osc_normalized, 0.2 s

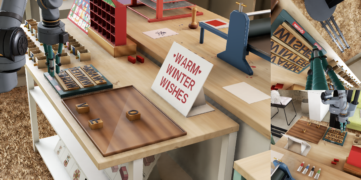R 335 136 45, 0 10 -99, -100 -1 -1, 19. Base. Camera -115 -1456 766, 41 80 -44, 89 -45 1

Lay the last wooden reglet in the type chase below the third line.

[0.024, -0.001, -0.005, 0.000, 0.000, 0.000, 0.83, 0.000, 0.000, 0.000]
